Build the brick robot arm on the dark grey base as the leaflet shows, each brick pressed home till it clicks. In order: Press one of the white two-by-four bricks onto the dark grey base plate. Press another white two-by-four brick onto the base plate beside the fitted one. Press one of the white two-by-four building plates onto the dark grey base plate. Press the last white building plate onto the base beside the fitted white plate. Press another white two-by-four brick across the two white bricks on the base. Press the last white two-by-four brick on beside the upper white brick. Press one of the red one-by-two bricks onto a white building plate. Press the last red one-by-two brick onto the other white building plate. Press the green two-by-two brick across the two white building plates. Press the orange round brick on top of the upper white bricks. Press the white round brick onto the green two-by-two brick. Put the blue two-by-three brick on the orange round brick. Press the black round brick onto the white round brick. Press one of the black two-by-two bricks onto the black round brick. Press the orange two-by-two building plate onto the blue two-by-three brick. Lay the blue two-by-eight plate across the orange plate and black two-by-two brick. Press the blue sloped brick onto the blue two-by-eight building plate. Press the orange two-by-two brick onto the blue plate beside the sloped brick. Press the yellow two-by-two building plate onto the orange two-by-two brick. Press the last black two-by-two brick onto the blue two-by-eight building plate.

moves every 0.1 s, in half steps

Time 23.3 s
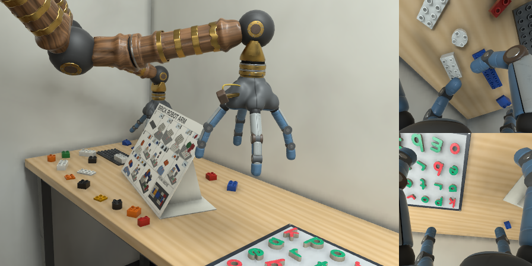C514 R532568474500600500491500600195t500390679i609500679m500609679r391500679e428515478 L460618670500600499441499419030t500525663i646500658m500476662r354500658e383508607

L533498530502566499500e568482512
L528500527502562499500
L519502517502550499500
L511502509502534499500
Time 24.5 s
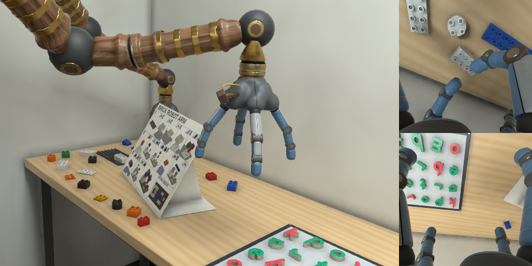C514 R532568474500600500491500600195t500390679i609500679m500609679r391500679e428515478 L466623676500600499412500453030t500525663i646500658m500476662r354500658e399505609

L494544500502494499500
L496536499
L497518497502498499500
hold
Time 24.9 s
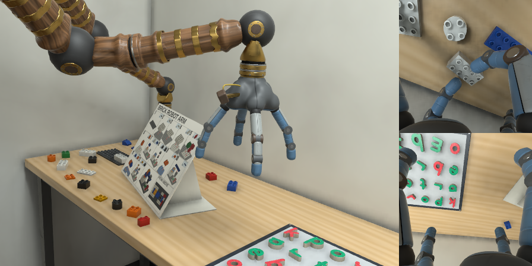C514 R532568474500600500491500600195t500390679i609500679m500609679r391500679e428515478 L466630676500600500413500451030t500525663i646500658m500476662r354500658e406508606

hold
Lt500497500m500502501
Lt500491500m500507501
Lt500499500m500501500
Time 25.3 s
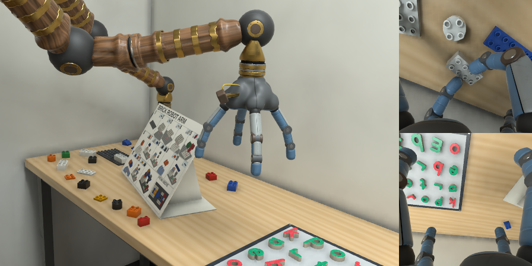C514 R531568474500600500491500600195t500390679i609500679m500609679r391500679e428515478 L466630676500600500413500451021t500519663i646500658m500479663r354500658e405508606

Lt500499499i497500503m500502499r502500502
Lt500496500i501500500m500505500r501500500
Lt500495500m500505500
Lt500495500i501500499m500505500r498500498
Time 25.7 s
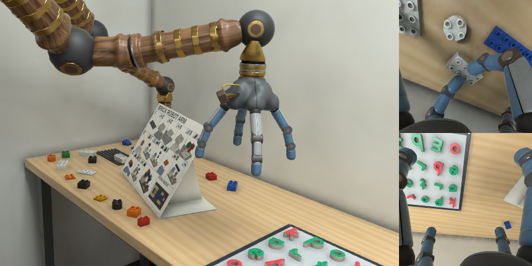C514 R532568474500600500491500600195t500390679i609500679m500609679r391500679e428515478 L466630676500600500413500451017t500518664i646500658m500481664r359500662e405508607

Lt500499499i499500501m500502498r497500497
L497498497t500499498i499500501r497500498
Li498500501r499500499
Li498500501
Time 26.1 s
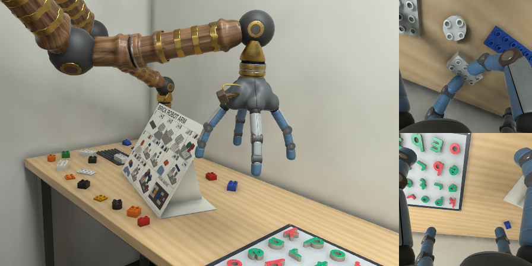C514 R532568474500600500491500600195t500390679i609500679m500609679r391500679e428515478 L466630676500600500413500451018t500518663i643500660m500481663r358500661e405508606

hold
Li497500502r502500502
hold
hold
Li499500501r500500499
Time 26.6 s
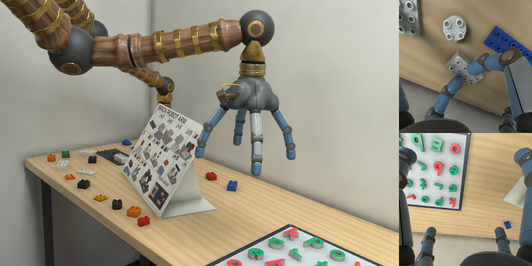C514 R532568474500600500491500600195t500390679i609500679m500609679r391500679e428515478 L466630676500600500413500451018t500518663i640500662m500481663r359500662e405508606

L496494495
hold
hold
hold
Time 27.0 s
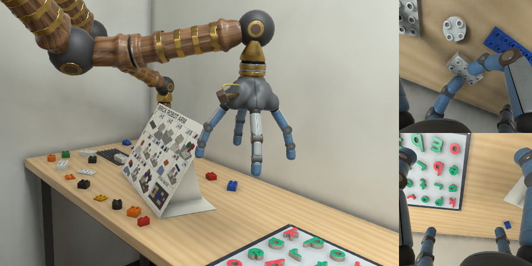C514 R532568474500600500491500600195t500390679i609500679m500609679r391500679e428515478 L466630676500600500413500451018t500518663i639500663m500481663r363500665e405508607

L499474496i498500502m500503498r495500496
L496454495i497500503r496500497
L481452484500498500500i496500503m500504498r497500498
L468462465498494501500i496500503r499500499
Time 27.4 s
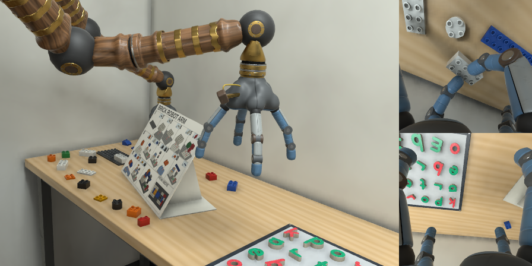C514 R532568474500600500491500600195t500390679i609500679m500609679r391500679e428515479 L464623675500600501413501450018t500518663i637500665m500481663r361500664e396506609

L448472448498492501500
L434482435498490501500i498500501r501500500
L425490423498488501500i498500501r502500502
L421496416498488499500r504500503
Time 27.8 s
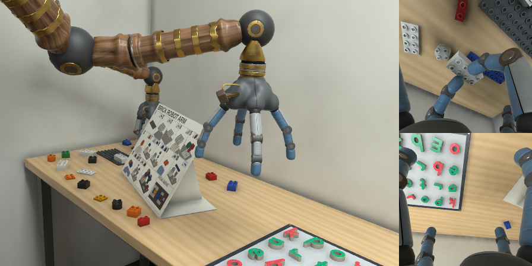C514 R531568474500600500491500600195t500390679i609500679m500609679r391500679e428515478 L451618662500600501417500444018t500518663i633500667m500481663r362500664e371509605

L418502413498488499500e401544436
L419506417498488501500r501500501e415552424
L435510431498490501500t500498498r501500501e440538442
L454514453496492501500r500500499
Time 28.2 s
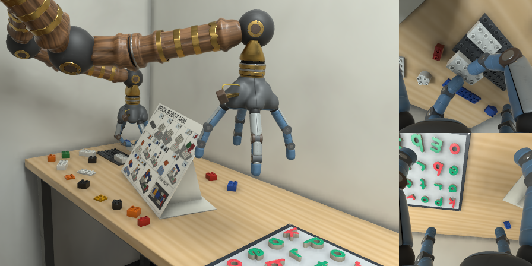C514 R531568474500600500491500600195t500390679i609500679m500609679r391500679e429514478 L435619645501600501422502437018t500518663i633500668m500481663r364500666e350518591

L474512472496494501500r498500498
Lr499500499
Lt500498499r503500502
hold
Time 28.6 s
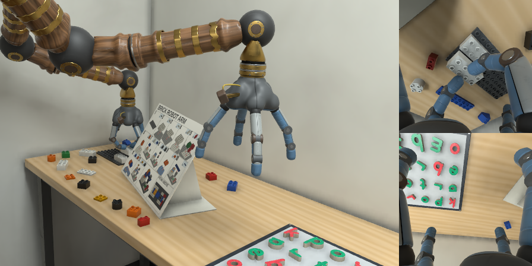C514 R532568474500600500491500600195t500390679i609500679m500609679r391500679e429514478 L432621642501600500424500435018t500518663i633500668m500481664r365500666e347519588

hold
hold
hold
L498500499
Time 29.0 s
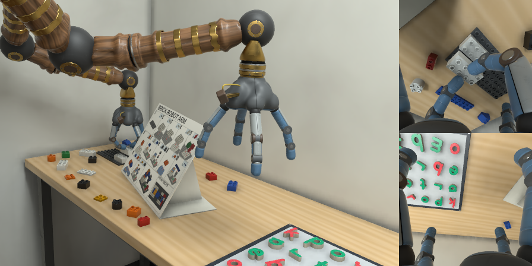C514 R532568474500600500491500600195t500390679i609500679m500609679r391500679e429514478 L432621642500600500424500435018t500519663i633500668m500481663r368500668e347519588

hold
L498498499
hold
hold
L499498498
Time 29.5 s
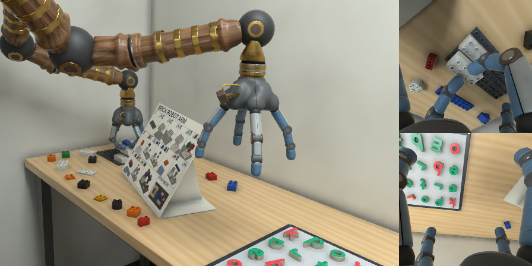C514 R532568474500600500491500600195t500390679i609500679m500609679r391500679e429514478 L432621642500600500424500435018t500519663i633500668m500481663r368500668e347519588

L502502499
L501510498
L499518498
L497520497
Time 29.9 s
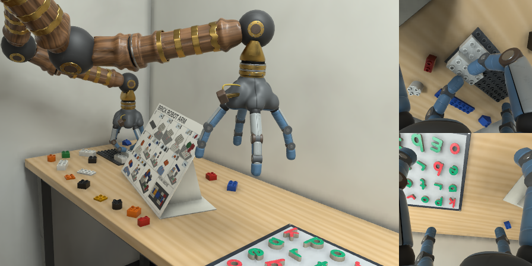C514 R532568474500600500491500600195t500390679i609500679m500609679r391500679e429514478 L432625642500600500424500435018t500519663i633500668m500481663r368500668e349520588

L497516497
L499510496
L499504498
L498502499
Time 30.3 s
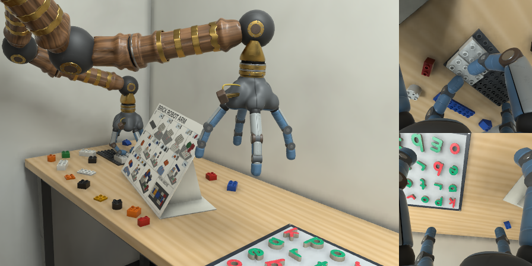C514 R532568474500600500491500600195t500390679i609500679m500609679r391500679e429514478 L432627642500600500424500435018t500519663i633500668m500481663r368500668e350521587

hold
L497500497
L499500496
L499504496
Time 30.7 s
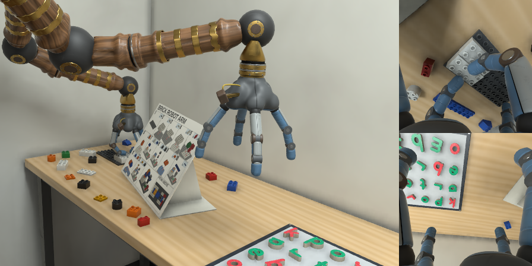C514 R532568474500600500491500600195t500390679i609500679m500609679r391500679e429514478 L432628642500600500424500435018t500519663i633500668m500481663r368500668e350521587

L498510499
hold
hold
hold
hold
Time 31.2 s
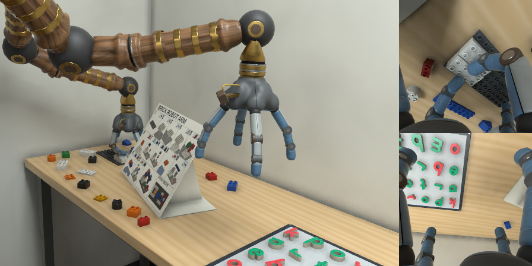C514 R532568474500600500491500600195t500390679i609500679m500609679r391500679e429514478 L432628642500600500424500435018t500519662i633500668m500481663r368500668e350521587

L498504499t500499500m500502499
L497500497t500500501m500500501
L497498497t500501500m500499500
L498494499t500502500m500498500
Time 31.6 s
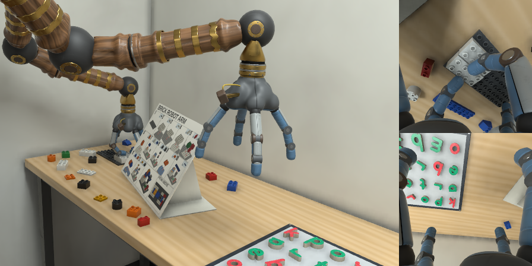C514 R532568474500600500491500600195t500390679i609500679m500609679r391500679e429514478 L432628642500600500424500435019t500519662i633500668m500481663r368500668e350521587

L498486499t500503500m500497500
L497478497502498499500t500497500i513500490m500503500r486500489
L499482496502488499500t500495500m500505500
L499492498500476500500
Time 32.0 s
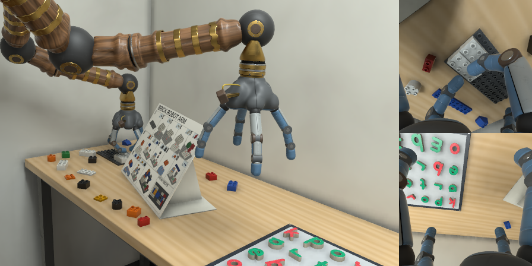C514 R531568474500600500491500600195t500390679i609500679m500609679r391500679e429514479 L432625642501600500429501430014t500516663i644500659m500483663r356500659e348521587

L498498499498472501500t500495500m500505499
L498502499500476500500t500495501m500505500r499500499
L498506499500486500500t500495500m500505500
L497512497t500495500m500505500
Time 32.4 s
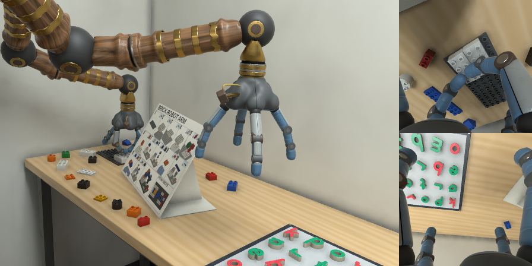C514 R532568474500600500491500600195t500390679i609500679m500609679r391500679e429514478 L431626642500600500440500420003t500511663i645500658m500488663r354500657e350523585

L498514499t500495500m500505500
L499516498502500499500t500498500m500503500
L499522496i498500502m500501500r502500502
L499530496t500501500i496500503r504500504
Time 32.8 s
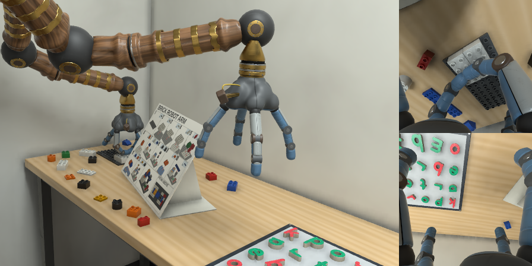C514 R531568474500600500491500600195t500390679i609500679m500609679r391500679e429514478 L432628642501600501440501420000t500507661i645500659m500492661r355500658e351524584

L499528496i495500504r505500504
hold
Li498500502
Lr501500501
L496518495t500499502m500503501
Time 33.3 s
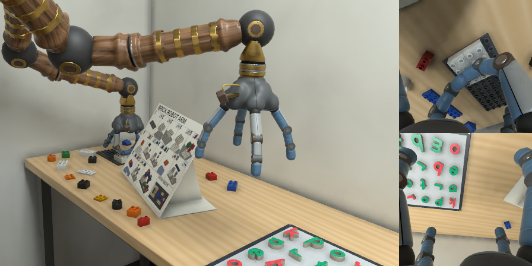C514 R531568474500600500491500600195t500390679i609500679m500609679r391500679e429514478 L432629642501600501440501420000t500507659i640500663m500492659r359500662e351524584

L496506495t500493497i497500503m500511494r504500503
L497492497t500486491i494500504m500521484r507500505
L499482496t500482485i493500505m500527475r508500506
L500474500r506500505
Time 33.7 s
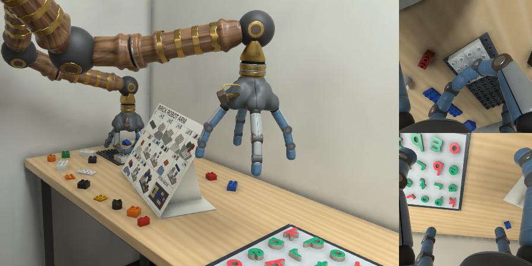C514 R532568474500600500491500600195t500390679i609500679m500609679r391500679e429515479 L432627642500600500440500420000t500506660i634500667m500493660r367500667e350524584

L504472522t500492491i502500499m500516484r501500500
L513474548t500510499i508500494m500495497r492500494
L530480577t500516500i512500491m500479502r487500490
L543484596t500521504m500477504r488500491
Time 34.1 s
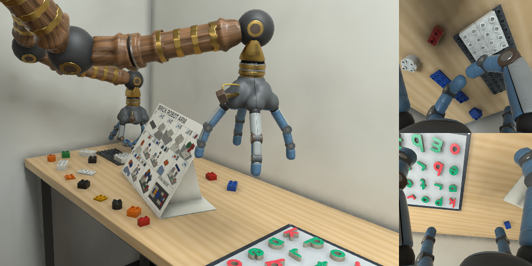C514 R531568474500600500491500600195t500390679i609500679m500609679r391500679e429514478 L436622655500600500440500420016t500518660i643500660m500483659r358500661e356520591

L558486596500502500500m500482505
L571488582502506499500t500508502
L589488550504526499500i502500498
L603490513504546499500r499500499
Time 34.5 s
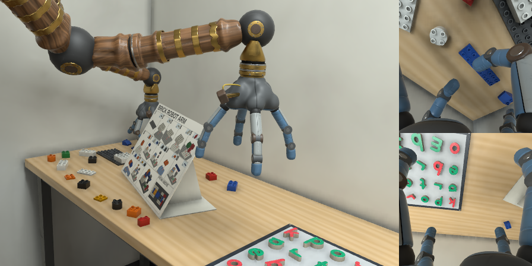C514 R532568474500600500491500600195t500390679i609500679m500609679r391500679e429515479 L454620671500600499429499429039t500529663i644500659m500470663r355500659e379512604

L602494470504558499500
L594500436504564499500
L579502418502562499500
L565504411500558500500r498500498
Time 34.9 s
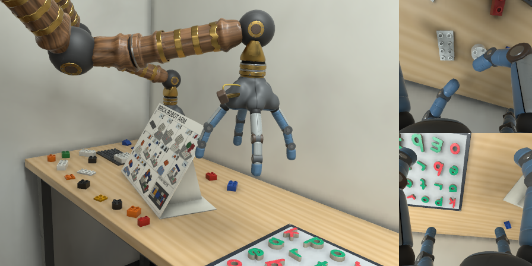C514 R532568474500600500491500600195t500390679i609500679m500609679r391500679e428515478 L474621657500600500405500469040t500530663i644500659m500470663r356500659e391511606

L546506425500546500500
L527508447499532498500
L511504472499518498500
hold
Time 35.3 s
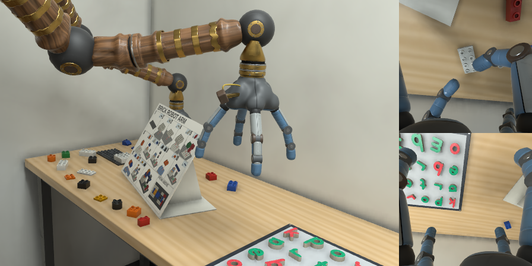C514 R532568474500600500491500600195t500390679i609500679m500609679r391500679e428515478 L480622647500600501400500491040t500530663i644500659m500470663r356500659e392512605

hold
hold
L494520502500482500500
L491542507500466500500
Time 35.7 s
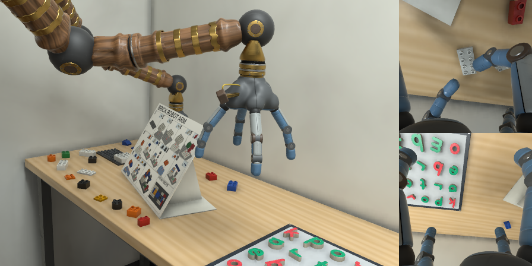C514 R531568474500600500491500600195t500390679i609500679m500609679r391500679e428515479 L479626648500600500402500481040t500530663i644500659m500470663r356500659e393513604

L493546504500472500500
L496536501500486500500t500497500i502500498m500503500r498500498
L496518499t500491500m500508500
L497504497t500488500m500512500
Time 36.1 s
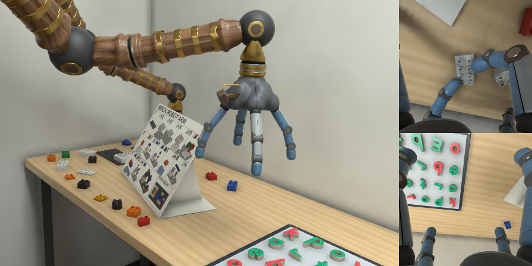C514 R532568474500600500491500600195t500390679i609500679m500609679r391500679e428515478 L479633649500600499404499472029t500524663i643500660m500475663r357500660e398516601

Lt500488500m500512500
Lt500499499i502500498m500502499r498500498
Li501500499r499500499
Li500500499m500502496r500500499
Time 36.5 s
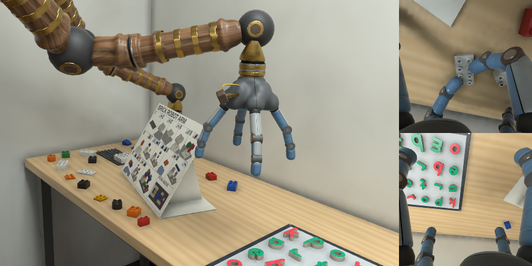C514 R532568474500600500491500600195t500390679i609500679m500609679r391500679e428515478 L479633649500600500404500472025t500522663i642500661m500477664r358500661e397516601

Li500500499r500500499
Li501500499r499500499
hold
hold
